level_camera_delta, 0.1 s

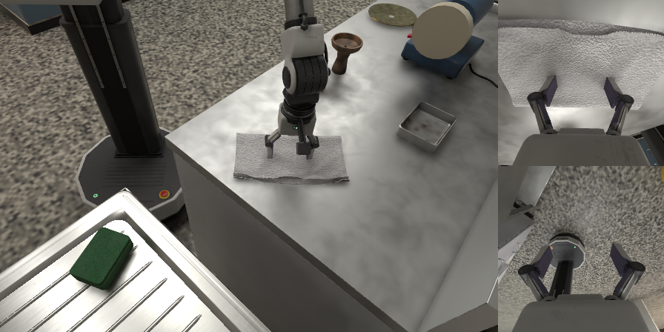R -723 467 281, 0 100 0, -100 0 -4, 96. L 114 558 492, 0 100 0, -100 0 0, 81. Camera 566, 3 78 63, 100 -3 0

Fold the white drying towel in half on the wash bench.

R500500500 L502502504500483500499
